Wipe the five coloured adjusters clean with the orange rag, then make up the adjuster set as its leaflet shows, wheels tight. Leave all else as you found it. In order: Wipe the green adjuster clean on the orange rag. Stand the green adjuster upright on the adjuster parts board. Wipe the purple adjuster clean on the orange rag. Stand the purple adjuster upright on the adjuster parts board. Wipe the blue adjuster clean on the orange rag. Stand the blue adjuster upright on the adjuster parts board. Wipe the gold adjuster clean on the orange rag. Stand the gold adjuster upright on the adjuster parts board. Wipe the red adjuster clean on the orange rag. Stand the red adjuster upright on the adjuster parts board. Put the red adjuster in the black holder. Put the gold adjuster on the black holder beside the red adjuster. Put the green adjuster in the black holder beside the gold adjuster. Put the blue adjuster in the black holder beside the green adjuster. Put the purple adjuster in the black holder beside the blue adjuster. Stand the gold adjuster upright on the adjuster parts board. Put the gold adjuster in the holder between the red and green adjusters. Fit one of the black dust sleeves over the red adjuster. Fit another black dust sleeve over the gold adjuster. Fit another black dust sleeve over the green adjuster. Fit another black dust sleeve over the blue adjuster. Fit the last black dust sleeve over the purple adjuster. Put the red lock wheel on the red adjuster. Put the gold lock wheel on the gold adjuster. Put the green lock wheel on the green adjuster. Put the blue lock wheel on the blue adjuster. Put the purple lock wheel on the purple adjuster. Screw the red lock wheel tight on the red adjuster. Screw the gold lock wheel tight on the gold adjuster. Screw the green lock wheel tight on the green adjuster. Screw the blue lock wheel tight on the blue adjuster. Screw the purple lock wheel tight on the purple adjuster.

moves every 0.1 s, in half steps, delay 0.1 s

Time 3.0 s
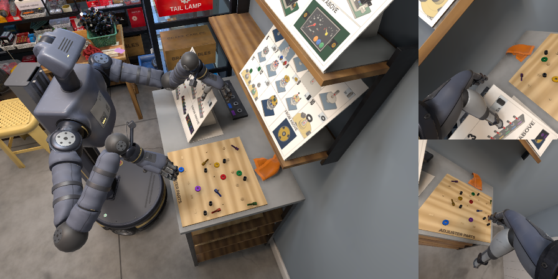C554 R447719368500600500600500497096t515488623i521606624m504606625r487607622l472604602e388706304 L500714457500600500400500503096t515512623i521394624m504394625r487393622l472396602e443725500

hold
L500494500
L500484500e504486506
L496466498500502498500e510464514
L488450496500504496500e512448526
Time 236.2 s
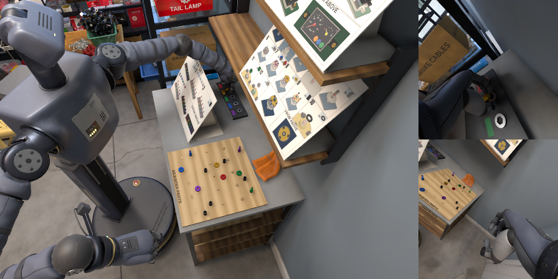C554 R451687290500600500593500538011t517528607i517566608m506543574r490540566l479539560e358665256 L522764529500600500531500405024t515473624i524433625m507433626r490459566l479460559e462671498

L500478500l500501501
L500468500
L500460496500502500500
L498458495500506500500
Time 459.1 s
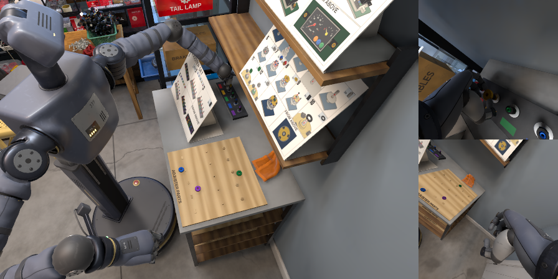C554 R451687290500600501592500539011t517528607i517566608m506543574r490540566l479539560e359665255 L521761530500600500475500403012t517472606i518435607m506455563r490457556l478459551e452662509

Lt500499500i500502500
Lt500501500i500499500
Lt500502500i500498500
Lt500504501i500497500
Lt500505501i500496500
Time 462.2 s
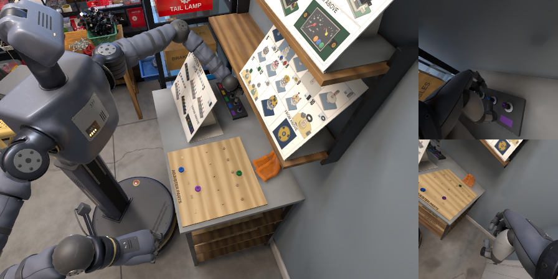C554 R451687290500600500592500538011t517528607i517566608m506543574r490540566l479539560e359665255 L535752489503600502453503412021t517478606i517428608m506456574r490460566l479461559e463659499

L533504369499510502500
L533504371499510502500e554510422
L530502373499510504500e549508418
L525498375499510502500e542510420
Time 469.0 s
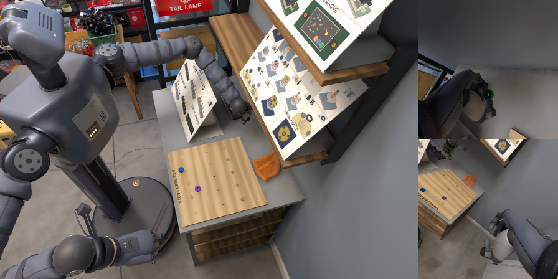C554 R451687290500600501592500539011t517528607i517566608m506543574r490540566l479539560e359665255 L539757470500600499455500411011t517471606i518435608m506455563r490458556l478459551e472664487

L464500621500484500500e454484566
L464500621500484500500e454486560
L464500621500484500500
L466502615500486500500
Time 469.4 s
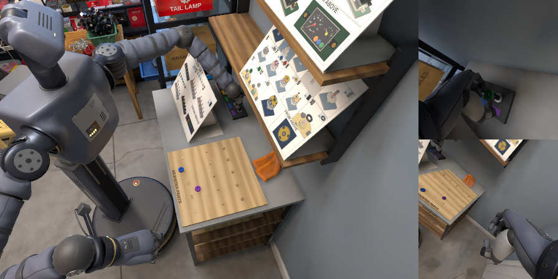C554 R451687290500600501592500539011t517528607i517566608m506543574r490540566l479539560e359665255 L531757496500600499466499406011t517471606i518435608m506455563r490458556l478459551e463661500

L469504608500486500500
L474506586500488500500
L483508562500492500500
L492508533500496500500
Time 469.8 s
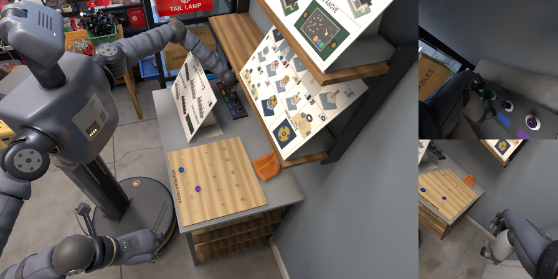C554 R451687290500600500592500539011t517528607i517566608m506543574r490540566l479539560e359665255 L526758515501600499474499403011t517471606i518435608m506455563r490458556l478459551e456661506

L494508515
hold
L500502500
hold
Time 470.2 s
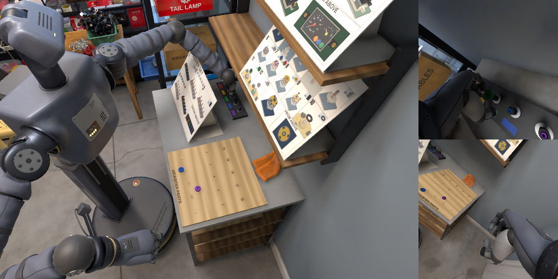C554 R451687290500600500592500538011t517528607i517566608m506543574r490540566l479539560e359665255 L525760517500600499475499403011t517471606i518435608m506455563r490458556l478459551e455662507

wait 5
L498502499502500501500
L496506499
L496508499
L498508499
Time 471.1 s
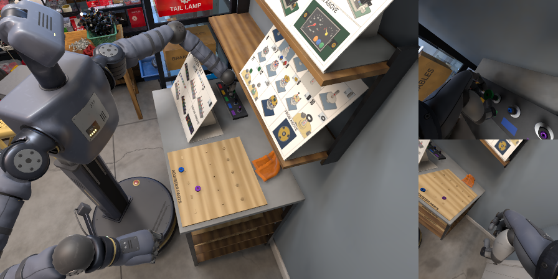C554 R451687290500600500592500539011t517528607i517566608m506543574r490540566l479539560e359665255 L525760516500600500475500403011t517471606i518435608m506455563r490458556l478459551e456662506

L500506500
L500506500
hold
hold
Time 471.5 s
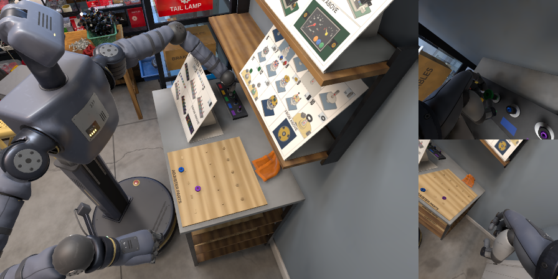C554 R451687290500600501592500539011t517528607i517566608m506543574r490540566l479539560e359665255 L525761516500600500475500403011t517471606i518435608m506455563r490458556l478459551e456663506

hold
Lt500499500i500503499
Lt500500501i500501500
Lt500502500i500499500
Lt500503501i500497500
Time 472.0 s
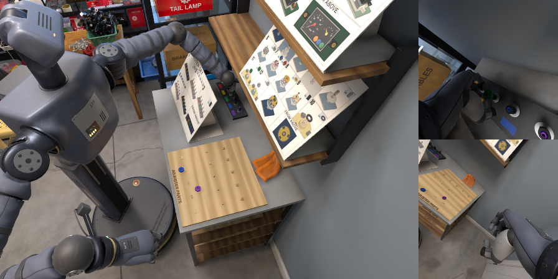C554 R451687290500600501592500538011t517528607i517566608m506543574r490540566l479539560e359665255 L525762516500600500475500403012t517472607i518434608m506455563r490458556l478459551e456663506

Lt500504500i500496500
Lt499505500i499495500m500501503r500501502l500501501
Lm500501507r500501504l500501504
Lt500502500m500501508l500501503
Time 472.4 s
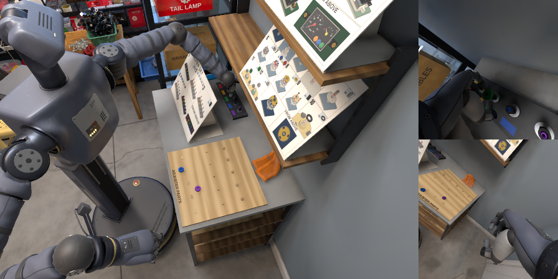C554 R451687290500600500592500538011t517528607i517566608m506543574r490540566l479539560e359665255 L525762516500600500475500403020t516478607i517429608m506456566r490459558l478459553e456663506

Lm500500506r500501506l501501505
Lm500500505l501501504
Lr500501505l501501504
Lr500500502l500500502
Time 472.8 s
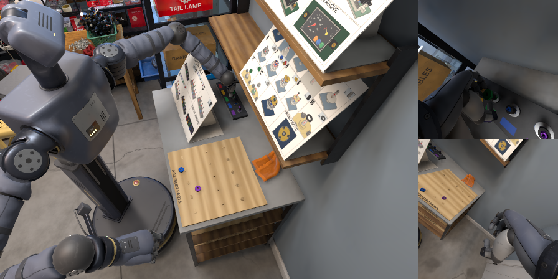C554 R451687290500600500592500538011t517528607i517566608m506543574r490540566l479539560e359665255 L525762516500600500475500403020t517478607i517428608m506457573r490460564l479461558e456663506

Lm500500501r500500502
L500498500l500500501
L500494500
L501486498
L501476498
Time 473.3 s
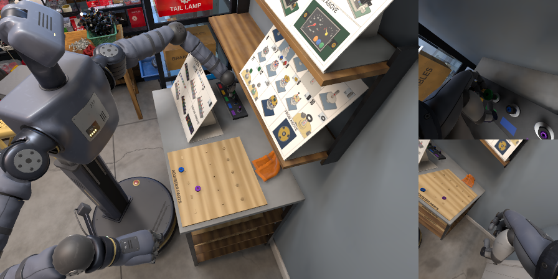C554 R451687290500600501592500539011t517528607i517566608m506543574r490540566l479539560e359665255 L525761516500600500475500403020t517478607i517428608m506457574r490460566l478461560e456662506

L504464500503506499500
L514454503503516497500e488480515
L527456491504526495500e490480511
L535466468504536495500e496488505
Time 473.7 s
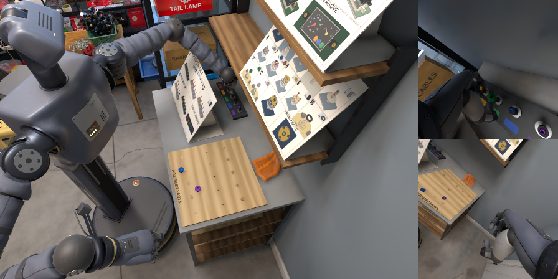C554 R451687290500600500592500539011t517528607i517566608m506543574r490540566l479539560e359666255 L527753516502600501468502405020t517478607i517428608m506457574r490460566l478461560e453658509

L540482432504540495500e509494493
L543498396501540496500e527502478
L544506369500540500500e544504461
L543506360499538502500
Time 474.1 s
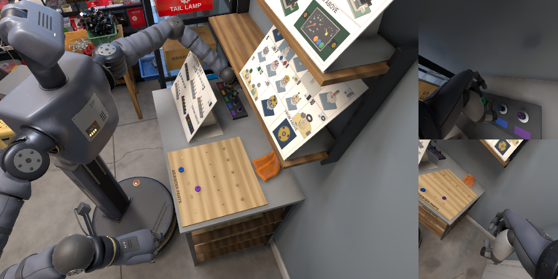C554 R451687290500600500592500539011t517528607i517566608m506543574r490540566l479539560e359665255 L536750500505600502442505419021t517478607i517428608m506457574r490460566l478461560e458658505

L543508360499538502500
L542510362502536501500
L542508364502536501500e553508432
L544504365499536502500e550506429
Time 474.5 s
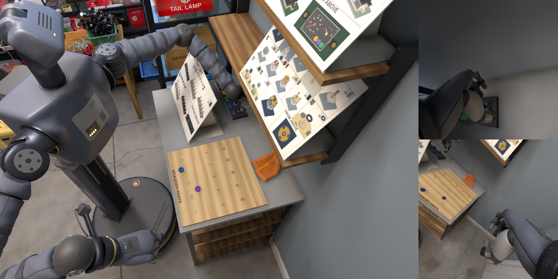C554 R451687290500600500592500538011t517528607i517566608m506543574r490540566l479539560e359665255 L545752470504600502422504438021t517478607i517428608m506457574r490460566l478461560e470661491

L540500370499536502500e543506431
L524502377501536503500e534508436
L495502392501536503500e519502460
L461504409499538502500e507498488
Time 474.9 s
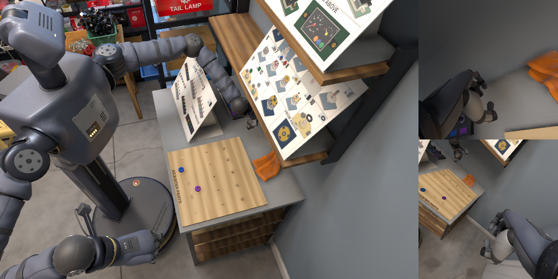C554 R451687290500600501592500538011t517528607i517566608m506543574r490540566l479539560e359665255 L551752442502600502408503461021t517478607i517428608m506457574r490460566l478461560e477662479

L427502426500540500500e495492513
L400502437499540502500e487490529
L385500447499540502500e483492534
L380502449499542502500
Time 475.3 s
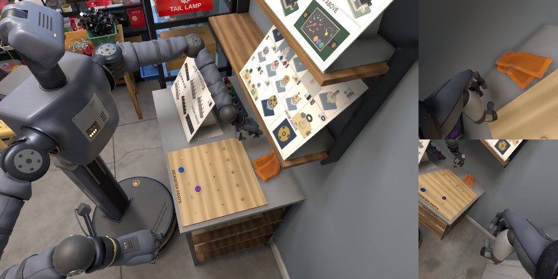C554 R451687290500600501592500539011t517528607i517566608m506543574r490540566l479539560e359666255 L534753427502600501401502489021t517478607i517428608m506457574r490460566l478461560e475660483

L379502451499542502500
L379502453499542504500
L380502456499542504500e490500515
L380504456499544502500
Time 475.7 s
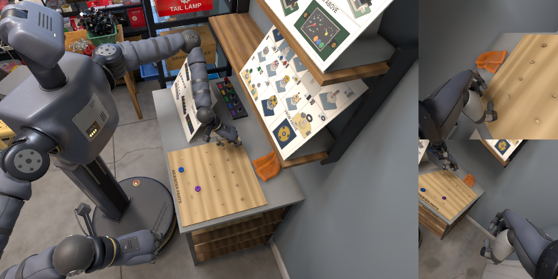C554 R451687290500600501592500539011t517528607i517566608m506543574r490540566l479539560e359665255 L509753416501600501402501520020t517478607i517428608m506457574r490460566l478461560e472661488

L381504454499544502500e491524507
L380506456499542502500e492532504
L386508458499540502500e498532495
L391514460499540502500e504530482
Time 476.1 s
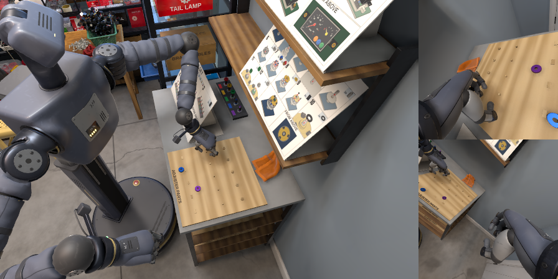C554 R451687290500600501592500539011t517528607i517566608m506543574r490540566l479539560e359665255 L483754407501600500413501550021t517478607i517428608m506457574r490460566l478461560e471666489

L404526465499536502500e507534475
L419540470499530502500e505542474
L442544479499522502500e493552485
L462540488499514502500e488546493
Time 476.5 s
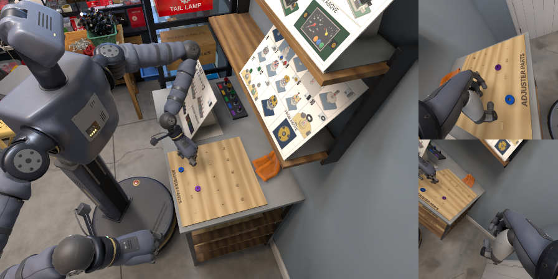C554 R451687290500600501592500538011t517528607i517566608m506543574r490540566l479539560e359665255 L464760400500600501428500569020t517478607i517428608m506457574r490460566l478461560e471675484

L479530494
L491518497500502500500
hold
hold
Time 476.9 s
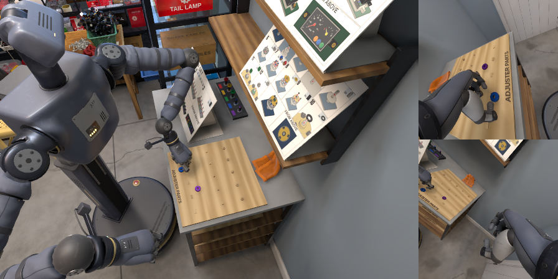C554 R451687290500600500592500539011t517528607i517566608m506543574r490540566l479539560e359665255 L460766398500600501431499572021t517478607i517428608m506457574r490460566l478461560e470680483

hold
hold
hold
hold
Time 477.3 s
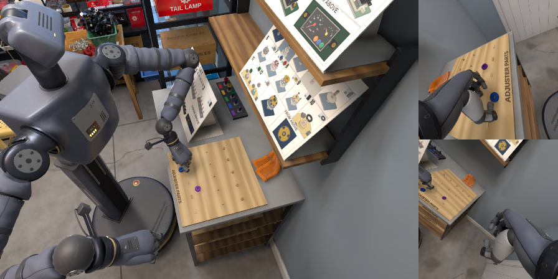C554 R451687290500600500592500539011t517528607i517566608m506543574r490540566l479539560e359665255 L460766398500600500431499572021t517478607i517428608m506457574r490460566l478461560e470680483

hold
L501510498
L503520499
L501530498
L500536500
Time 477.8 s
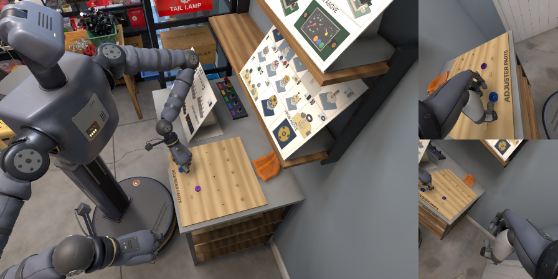C554 R451687290500600501592500538011t517528607i517566608m506543574r490540566l479539560e359665255 L460769398500600501431499572020t517478607i517428608m506457574r490460566l478461560e470682482

L500528500
L502516501
hold
hold
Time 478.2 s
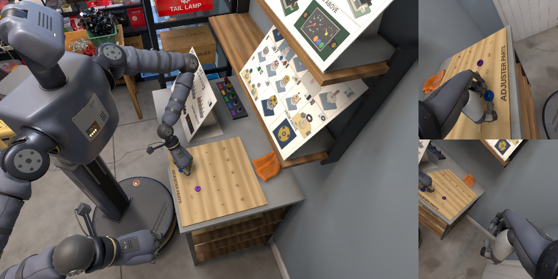C554 R451687290500600501592500538011t517528607i517566608m506543574r490540566l479539560e359665255 L460774398500600500431500572020t517478607i517429607m506457574r490460566l478461560e469684481

Li500499501
hold
Lt500495500i500503501
Li500504501
Li500505500
Li501505500
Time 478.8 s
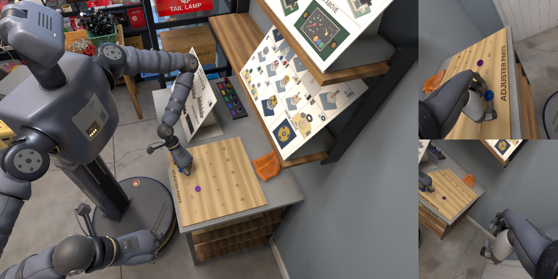C554 R451687290500600501592500538011t517528607i517566608m506543574r490540566l479539560e359665255 L460773398500600500431500572015t517474607i517431608m506457574r490460566l478461560e469684481

Lt501498500i501505500
Li501505501
Lt500501499i500501500r500500499
Lt500498498i500502498m500500497r500500497l501500498
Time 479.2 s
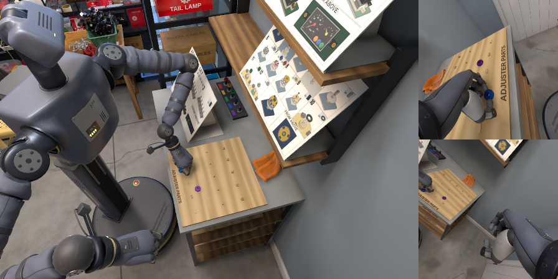C554 R451687290500600501592500538011t517528607i517566608m506543574r490540566l479539560e359665255 L460773398500600500431500572012t518473607i518435608m506457574r490460566l478461560e469684481

Lt500497498i500503498
Lt500495499i500504499m500500497r500500497l501500497
Lm500500497r500500497l501500497
Li501505499m500500497r500500497
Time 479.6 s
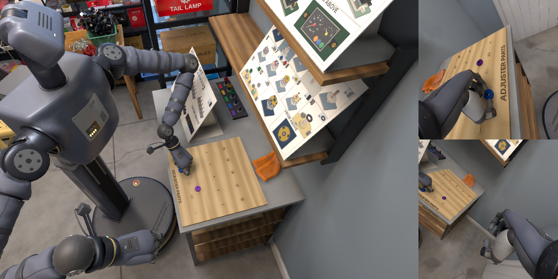C554 R451687290500600501592500538011t517528607i517566608m506543574r490540566l479539560e359665255 L460774398500600500431499572011t517472606i518435607m506457571r490460563l479461557e469684481

Lm500500497r500500497l500500498
L500500500m500500497r500500497l500500498
L500496500
L500490500m500500497r500499497l500499498
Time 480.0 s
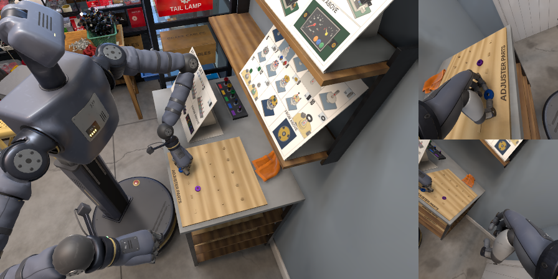C554 R451687290500600501592500539011t517528607i517566608m506543574r490540566l479539560e359665255 L460774398500600500431499572011t517472606i518435607m506456567r490460559l479461554e469684481

L504476501e507482505
L511460504500498500500e509468510
L527444512499500502500m500499498r500499499l500499499e506448524
L547434517499502504500
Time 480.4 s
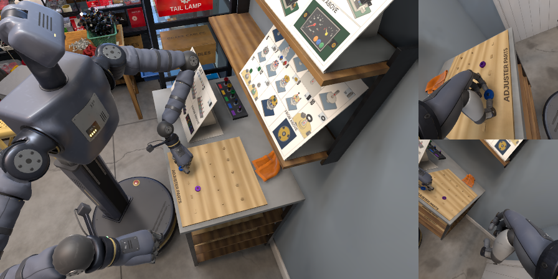C554 R451687290500600501592500539011t517528607i517566608m506543574r490540566l479539560e359665255 L462767399499600500431499572011t517472607i518435608m506456564r490459557l479460552e470677484

L569442526500500506500
L587460530502496507500m500499499r500499499l500499499
L605480534504488508500
L613494535504480508500e498470510
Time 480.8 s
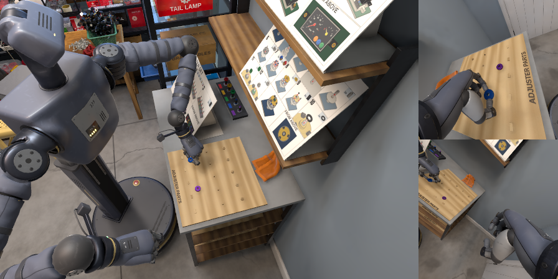C554 R451687290500600501592500539011t517528607i517566608m506543574r490540566l479539560e359665255 L478757404495600501430496571011t517472607i518435608m506455563r490458556l478458551e470664491

L615500534506474507500r499499499
L615500534506472507500
L614500532506470507500
L612502533507468505500e523480466
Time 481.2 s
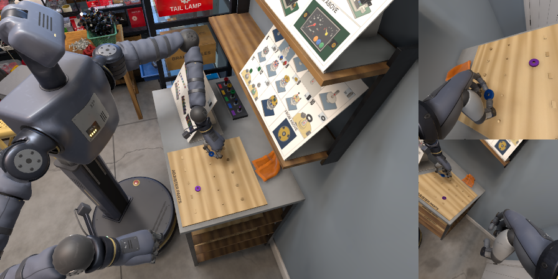C554 R451687290500600500592500538011t517528607i517566608m506543574r490540566l479539560e359665255 L502757412489599503418490556012t517472607i518435608m506455562r490458556l478458551e472660488

L609502534505464504500
L608504536504458501500
L607508540504454501500
L604510541503450499500
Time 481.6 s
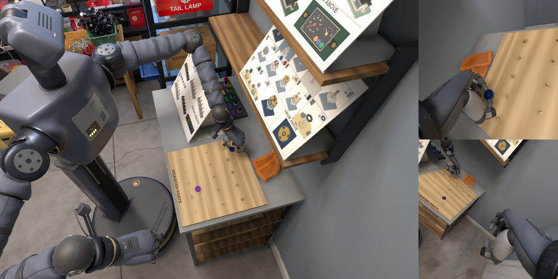C554 R451687290500600500592500538011t517528607i517566608m506543574r490540566l479539560e359665255 L525757419485599503406485530012t517472607i518435608m506455562r490457556l478458551e476659481

L600508546503446497500e517516459
L591508553504444495500e514518462
L567504567502442494500e508512479
L538502582502440494500
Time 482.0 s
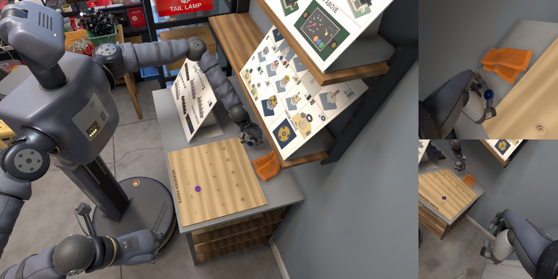C554 R451687290500600500592500538011t517528607i517566608m506543574r490540566l479539560e359665255 L546759429486599498401486492012t517472607i518435608m506455562r490457556l478458551e479662474

L505500602503440492500
L479500616503440492500
L464496621502442494500e471490560
L461494622502444494500e467486560
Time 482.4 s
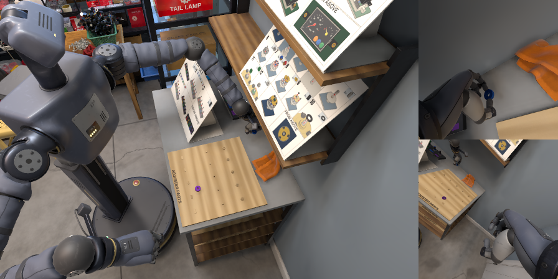C554 R451687290500600501592500539011t517528607i517566608m506543574r490540566l479539560e359665255 L546759451492600495414491450012t517472607i518435608m506455562r490457556l478458551e474662484

L461490622502444494500e466488558
L461490624503446497500e465492553
L461490622503448497500e462492550
L463494618501450496500e464496544
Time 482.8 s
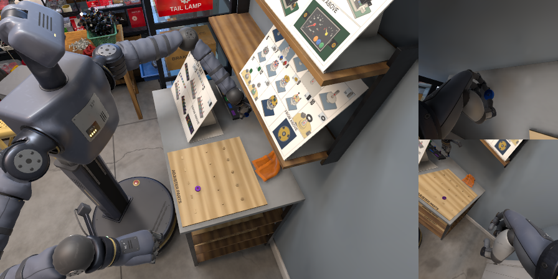C554 R451687290500600501592500538011t517528607i517566608m506543574r490540566l479539560e359665255 L538757478498600494441495420012t517472607i518435608m506455562r490457556l478458551e467660496

L465500606502454494500e473500533
L468508593503460497500
L476512566503472499500
L484514543503482499500
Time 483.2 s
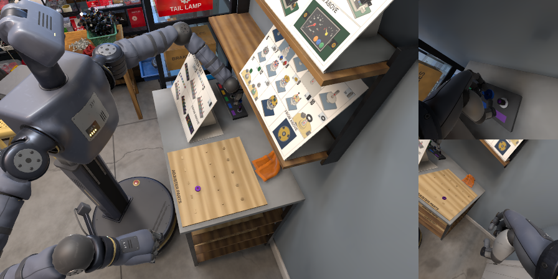C554 R451687290500600500592500538011t517528607i517566608m506543574r490540566l479539560e359665255 L531758499503600496469497405012t517472607i518435608m506455562r490457556l478458551e461660501

L492510521
L495506507500496500500
hold
hold
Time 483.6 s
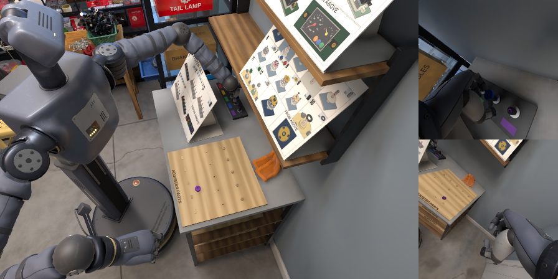C554 R451687290500600500592500538011t517528607i517566608m506543574r490540566l479539560e359665255 L529760503504600496475498403012t517472607i518435608m506455562r490457556l478458551e461661502

hold
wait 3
L498504499501500503500
L496508499503500503500
L498510499
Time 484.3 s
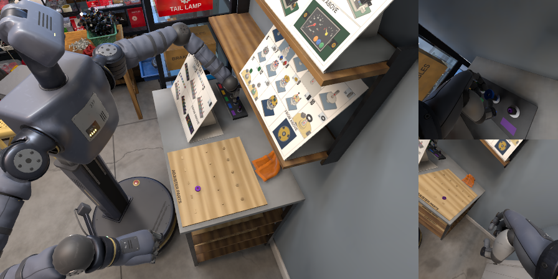C554 R451687290500600500592500538011t517528607i517566608m506543574r490540566l479539560e359665255 L529760503503600497475498403012t517472607i518435608m506455562r490457556l478458551e462661501

L500508500
hold
L498504499
hold
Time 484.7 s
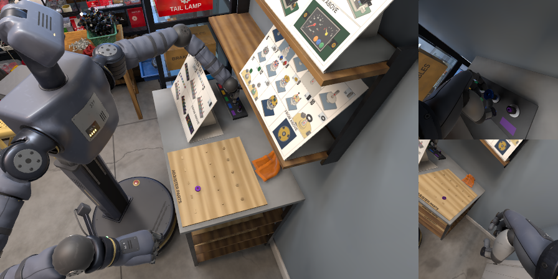C554 R451687290500600501592500539011t517528607i517566608m506543574r490540566l479539560e359665255 L529761503503600498475499403012t517472606i518435608m506455562r490457556l478458551e462662500

hold
Lt501498499
Lt500499499i500502499
Lt500501500i500499500
Lt500502500i500498500
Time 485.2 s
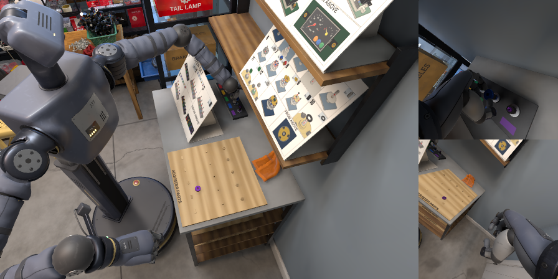C554 R451687290500600501592500539011t517528607i517566608m506543574r490540566l479539560e359665255 L529761503503600498475499403012t517472606i518435607m506455562r490457556l478458551e462662500

Lt499504501i500497500
Lt499505501i499496500
Lt499504500i499495500m500501504r500500503l501502502
Li499497500m500502507r500501504l500501503
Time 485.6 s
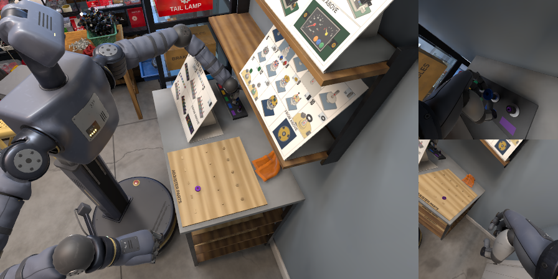C554 R451687290500600500592500538011t517528607i517566608m506543574r490540566l479539560e359665255 L529762503502600498475499403020t517477607i517430608m506455563r490458556l478458551e462662500

Lm500501508r500502507l501502506
Lm500501507r500501504l500500504
Lm500500505l500500502
Lr500500502l500500502
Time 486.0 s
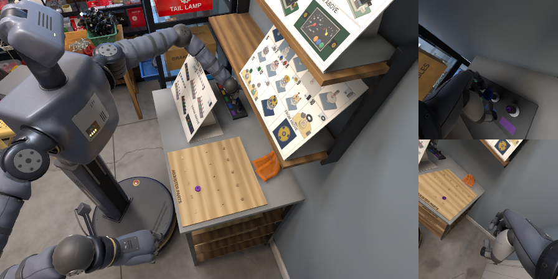C554 R451687290500600500592500538011t517528607i517566608m506543574r490540566l479539560e359665255 L529762503502600498475499403020t516478607i517429608m506457573r490459562l478460556e462662500

hold
Li500499500r500500502
L500496500r500500502l501500501
L500492500
L501484498
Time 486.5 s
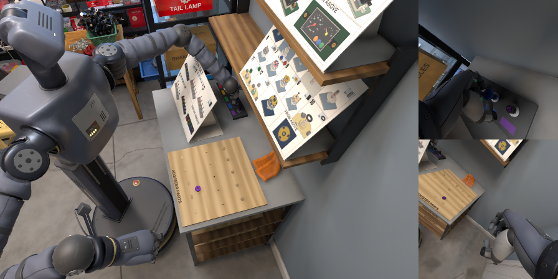C554 R451687290500600501592500539011t517528607i517566608m506543574r490540566l479539560e359665255 L529761503502600498475499403021t516478607i517428608m506457574r490459565l478460558e462662501

L501474498500502500500r500501501l500501501
L506464500503508499500
L514460503504514495500r500500501
L521466489505520493500
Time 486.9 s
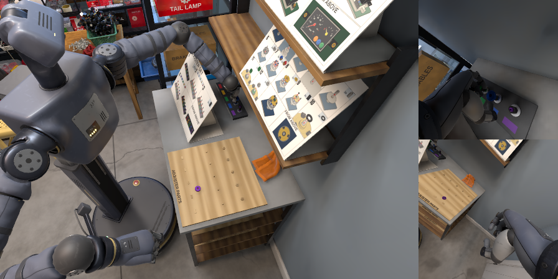C554 R451687290500600501592500539011t517528607i517566608m506543574r490540566l479539560e359665255 L530755503503600499471500404021t516478607i517428608m506457574r490460566l478461559e459659503

L529476468505524493500
L536490426503526497500e527494474
L540502387502524501500e549500448
L539508365501522503500e557506434
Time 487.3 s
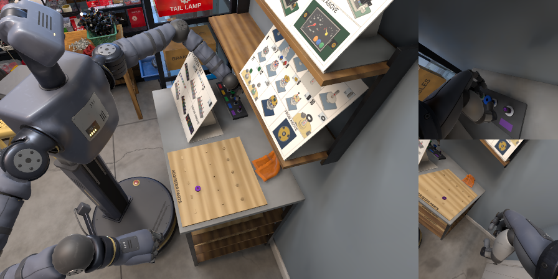C554 R451687291500600500592500538011t517528607i517566608m506543574r490540566l479539560e359665255 L536751492507600501455503411021t516478607i517428608m506457574r490460566l478461560e464658498

L534508361499520502500e554508428
L527506365499522502500
L518504370499522504500
L498504378499522504500
